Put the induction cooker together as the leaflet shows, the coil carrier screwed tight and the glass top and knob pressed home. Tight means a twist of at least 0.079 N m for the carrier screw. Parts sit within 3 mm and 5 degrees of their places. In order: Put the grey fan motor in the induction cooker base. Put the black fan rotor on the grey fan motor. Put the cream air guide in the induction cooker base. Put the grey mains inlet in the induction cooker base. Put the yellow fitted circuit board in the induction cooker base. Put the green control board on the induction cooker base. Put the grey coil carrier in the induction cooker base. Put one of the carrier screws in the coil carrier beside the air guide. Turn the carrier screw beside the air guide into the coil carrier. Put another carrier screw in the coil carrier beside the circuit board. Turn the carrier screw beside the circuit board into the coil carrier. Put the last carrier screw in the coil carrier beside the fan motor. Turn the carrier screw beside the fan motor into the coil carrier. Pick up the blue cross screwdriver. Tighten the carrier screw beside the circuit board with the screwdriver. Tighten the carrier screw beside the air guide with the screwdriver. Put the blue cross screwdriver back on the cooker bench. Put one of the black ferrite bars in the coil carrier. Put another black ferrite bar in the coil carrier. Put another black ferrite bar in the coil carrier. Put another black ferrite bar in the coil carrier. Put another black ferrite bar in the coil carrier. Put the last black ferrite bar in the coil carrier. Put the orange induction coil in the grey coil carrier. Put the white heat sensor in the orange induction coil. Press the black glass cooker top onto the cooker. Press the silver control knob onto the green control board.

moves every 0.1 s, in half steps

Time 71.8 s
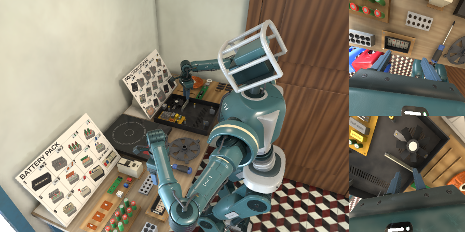C540 R508748596500600500455500589031e584692598 L475726423500600500539500592080e499683354

R572500582500440500500
R573500584500440500500
R570500581500442498500
R562502572500448498500
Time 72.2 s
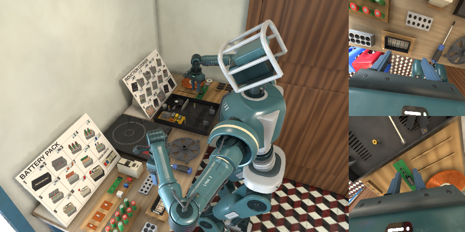C540 R524748614500600499421500561031e597688599 L475726423500600500539500592080e499683354

R552502560500456500500
R536502542500470500500
R523504526500482500500
R510504510502490500500
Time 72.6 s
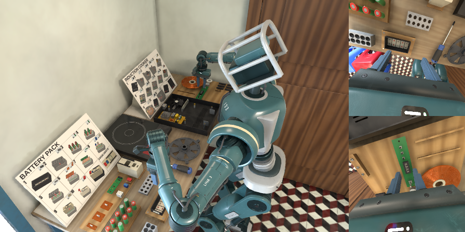C540 R532748624500600499408500540031e602686598 L475726423500600500539500592080e499683354

hold
R500500500
hold
hold
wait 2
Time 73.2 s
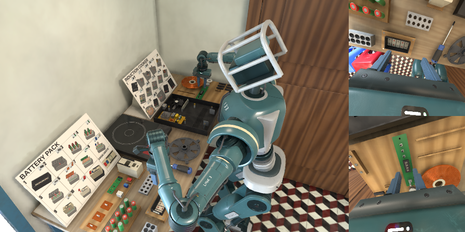C540 R532749624500600500408500539031e603686598 L475726423500600500539500592080e499683354

R500516500
R498536500
R498548500498502500500
R500550500
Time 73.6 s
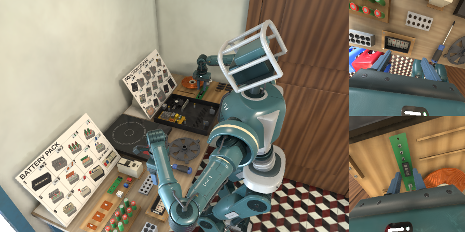C540 R532756624500600499408501540031e602687598 L475726423500600500539500592080e499683354

R500540500
R500528500
R500514500
hold
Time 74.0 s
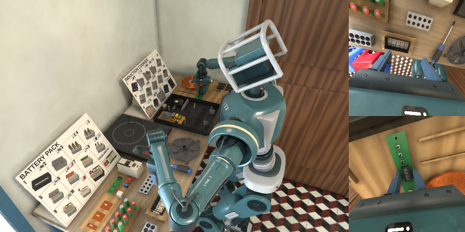C540 R532762624500600499408500540031e601689598 L475726423500600500539500592080e499683354

hold
R500500500500500500468
hold
hold
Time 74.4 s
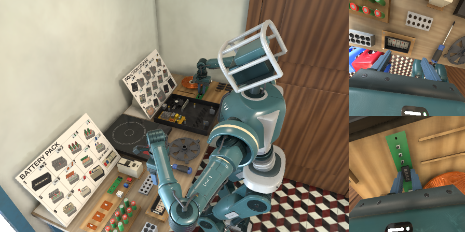C540 R532762624500600499408500540019e601689598 L475726423500600500539500592080e499683354

hold
hold
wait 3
R500482500
R500462500
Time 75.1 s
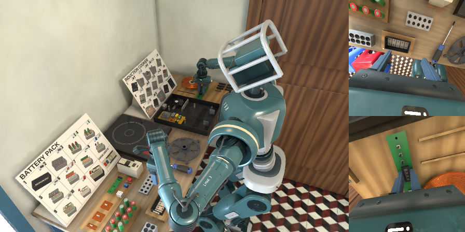C540 R532760624500600499408500540018e601689598 L475726423500600500539500592080e499683354

R501444496
R501436486
R503448459
R506466432
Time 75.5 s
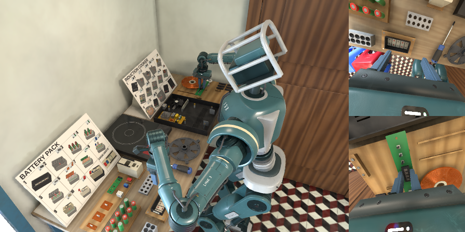C540 R533748620500600499408500540018e604685598 L475726423500600500539500592080e499683354

R508486409
R509496395
R510500388
R510502388
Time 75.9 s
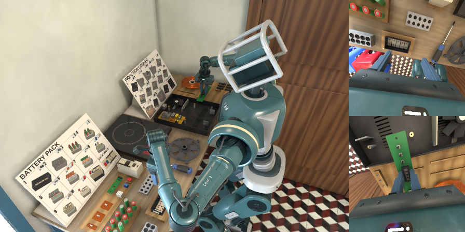C540 R535746598500600500408500539018e610683597 L475726423500600500539500592080e499683354

R510502388
R510500388
R507500387
R508502389e467512506
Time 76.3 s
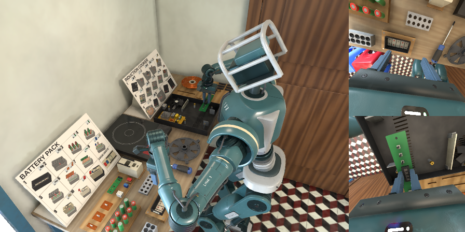C540 R537746574500600500408500540018e609684597 L475726423500600500539500592080e499683354

R508508399
R506512413500498500500
R506520442
R503524473
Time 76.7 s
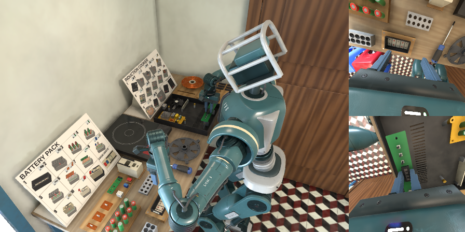C540 R539749556500600500408500539018e601688598 L475726423500600500539500592080e499683354

R501516492
hold
R500500500
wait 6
R498506502500502500500
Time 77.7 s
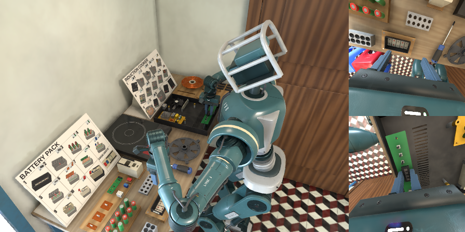C540 R539751555500600500408500539018e600689598 L475726423500600500539500592080e499683354

R498512502
R500514500
R500512500
R500508500
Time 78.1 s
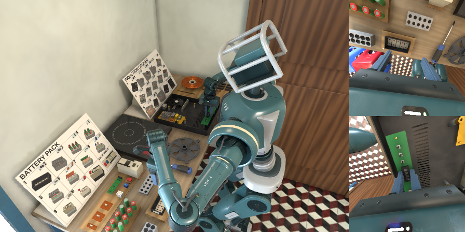C540 R539753555500600500408500539018e600690598 L475726423500600500539500592080e499683354

hold
hold
R500504500502500500515
R500504500502500500507
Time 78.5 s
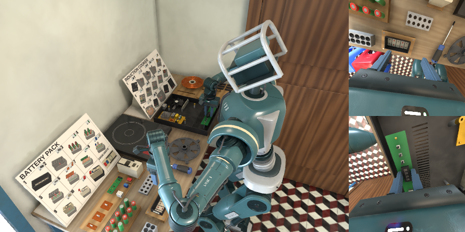C540 R538754555500600501408499540026e600690598 L475726423500600500539500592080e499683354

hold
hold
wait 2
R498486498
R490470492500502500519
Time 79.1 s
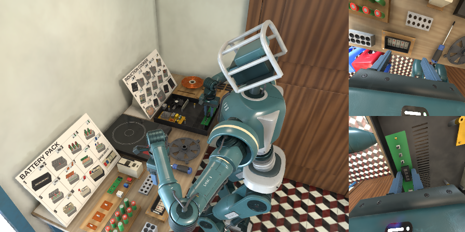C540 R538753555500600500408500540025e599690598 L475726423500600500539500592080e499683354

R471464475500504500500
R452472458500506500500
R431484444500510500500
R419494434500510500500e374532481
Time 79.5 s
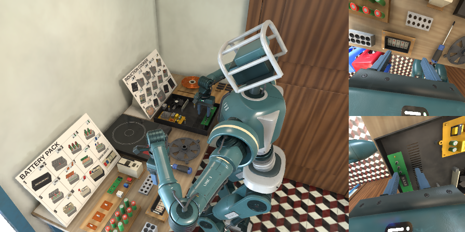C540 R528747546500600500410500544043e583695598 L475726423500600500539500592080e499683354

R414500431500510500500
R416500430500512500500
R423500435498510500500
R433502443498508500500
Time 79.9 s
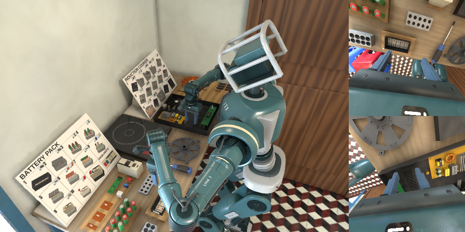C540 R510746531501600500414501551043e558700589 L475726423500600500539500592080e499683354

R450506459500506502500
R469508475500504502500
R486506490
hold
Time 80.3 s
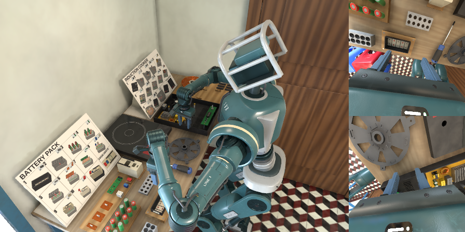C540 R503748525500600500416500554043e549702584 L475726423500600500539500592080e499683354

hold
hold
B499502500
B497508500
B495515500
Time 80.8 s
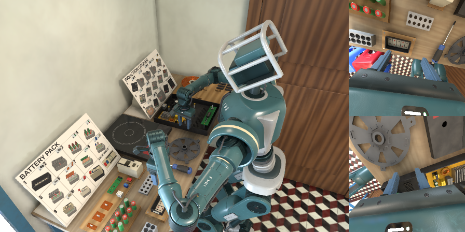C540 R503748524500600500416500554043e549702582 L475726422500600500539500592080e499683352

B492522500
R500500498 B489528500
B488531500
B488531500
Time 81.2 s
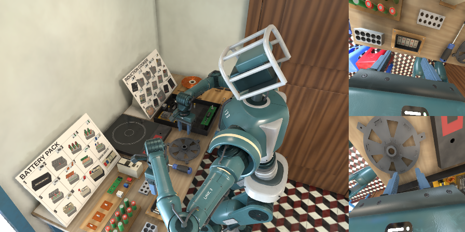C540 R502748511500600500416500554043e549702570 L475726410500600500539500592080e499683340

B489530500
B490526499
B492521499
B495514500
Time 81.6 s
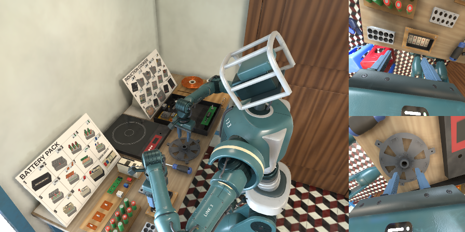C540 R502748499500600500416500554043e548702558 L474726397500600500539500592080e498683328

B498506501
hold
hold
hold
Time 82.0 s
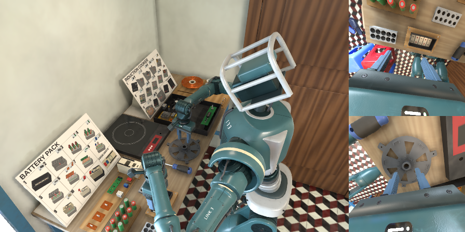C540 R501748498500600500416500554043e548702556 L474726396500600500539500592080e498683326

hold
hold
hold
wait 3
R500512500
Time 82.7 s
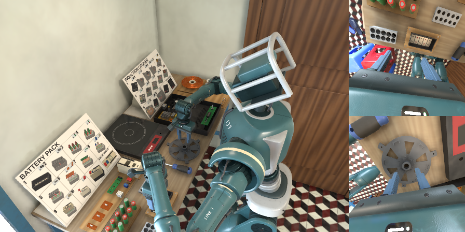C540 R501748497500600500416500554043e548702556 L474726396500600500539500592080e498683326

R500526498
R502538498
R502544498
R500542498
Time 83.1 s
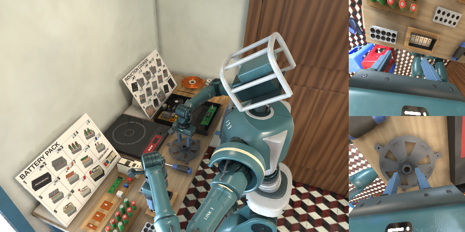C540 R501755497500600500416500554043e549705555 L474726396500600500539500592080e498683326

R500536500
R500528500
R500520500
R500510500
